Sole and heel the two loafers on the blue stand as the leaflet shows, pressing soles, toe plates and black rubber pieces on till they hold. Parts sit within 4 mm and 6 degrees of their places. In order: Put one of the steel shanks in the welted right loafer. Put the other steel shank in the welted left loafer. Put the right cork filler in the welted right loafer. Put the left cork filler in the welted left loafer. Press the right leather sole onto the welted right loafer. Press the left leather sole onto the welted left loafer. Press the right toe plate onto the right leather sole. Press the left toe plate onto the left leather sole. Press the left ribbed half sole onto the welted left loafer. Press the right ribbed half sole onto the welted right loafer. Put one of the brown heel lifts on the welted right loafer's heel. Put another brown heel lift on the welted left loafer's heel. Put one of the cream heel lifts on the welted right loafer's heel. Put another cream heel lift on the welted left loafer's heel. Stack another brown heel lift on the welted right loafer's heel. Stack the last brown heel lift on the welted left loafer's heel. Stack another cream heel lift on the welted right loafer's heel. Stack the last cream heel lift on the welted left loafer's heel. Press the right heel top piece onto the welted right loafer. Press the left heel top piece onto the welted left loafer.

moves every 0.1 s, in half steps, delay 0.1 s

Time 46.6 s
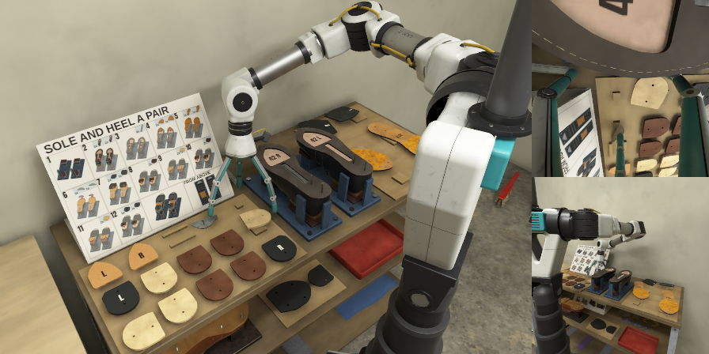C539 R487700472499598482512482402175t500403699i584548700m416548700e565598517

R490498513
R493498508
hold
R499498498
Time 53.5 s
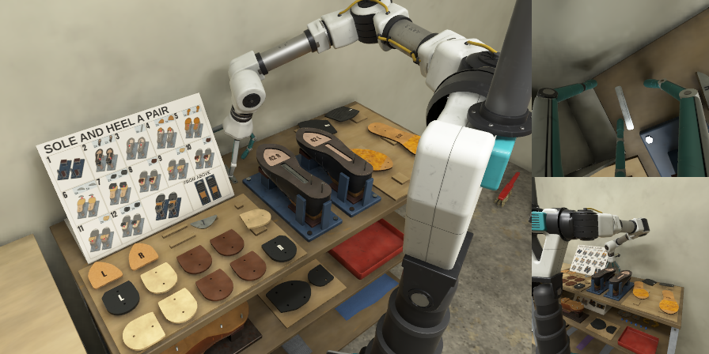C539 R475701516475594523588532465101t500443700i550529700m451528700e571594520

hold
R500502497
Rm499502500
R500498497
R502498499m498502500
hold
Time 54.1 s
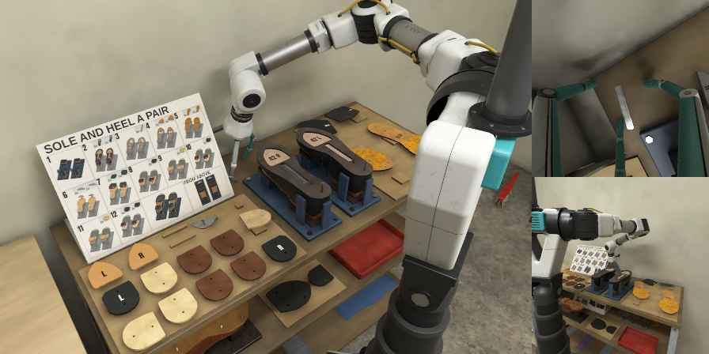C539 R475701516475594522588532465101t500443700i550529700m451528700e571594520

hold
Rm498503500
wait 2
R507498502
R512496506
R516496511m498503500
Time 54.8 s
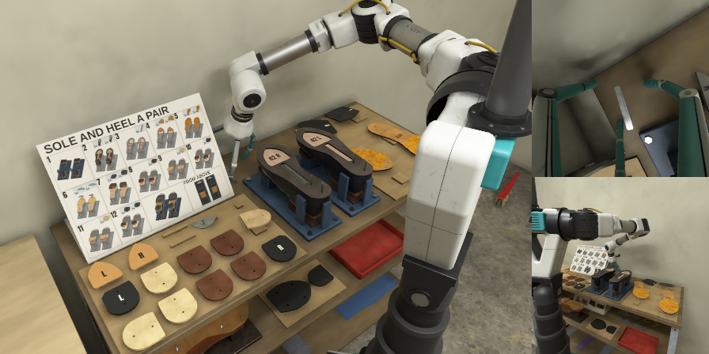C539 R475701517475594523588532465102t500443700i550529700m450528699e571594520

R517498512
R519498511
R519498511m501501500
R519498511
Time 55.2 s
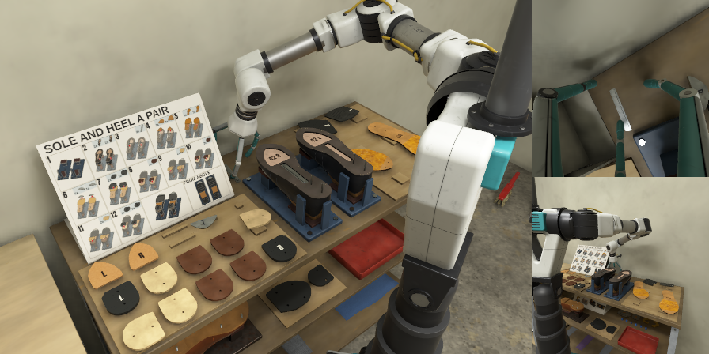C539 R478701519475594523588532465104t500443700i550529700m448530699e574594521

R519498511m502501500
R519498511
R519498511m502500500
R517498512m502500500
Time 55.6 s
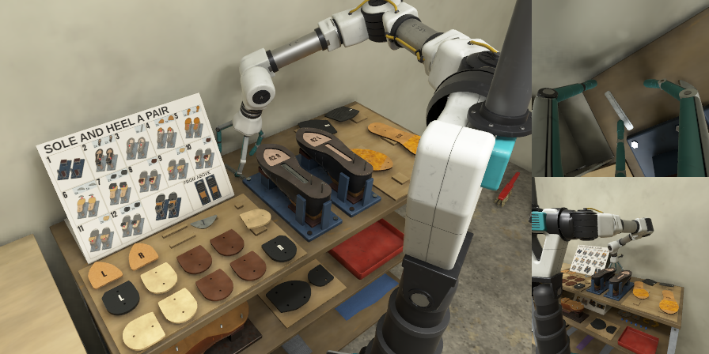C539 R481701521475594523588532465103t500443700i550529700m449530699e577594522

R516498511
R511494504m502500500
R504490499
R499484496m501499500
